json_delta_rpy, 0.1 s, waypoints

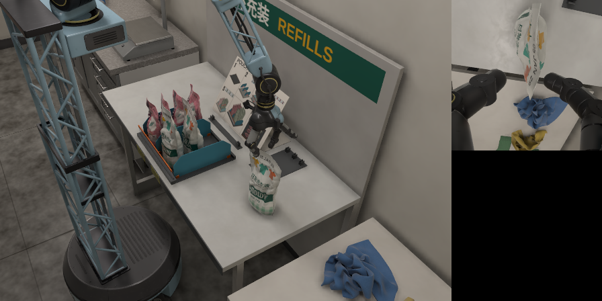R 428 -579 314, 2 -4 -100, 100 5 2, 46, tips 0 -38 176, 30 120 161, 0 31 177, -30 120 161. Camera -361 -1431 1301, 44 61 -66, 81 -59 0

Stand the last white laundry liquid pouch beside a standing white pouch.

{"arm": {"position": {"x": 12.9, "y": 0.7, "z": -45.2}, "rotation": {"roll": 0.8, "pitch": 0.3, "yaw": 1.0}, "grip": 0.26, "thumb": {"thumb_x": 0.0, "thumb_y": 1.0, "thumb_z": 1.0}, "index": {"index_x": 0.0, "index_y": 4.7, "index_z": -4.0}, "middle": {"middle_x": 0.0, "middle_y": 2.0, "middle_z": 1.0}, "ring": {"ring_x": 0.0, "ring_y": 4.4, "ring_z": -4.0}}}
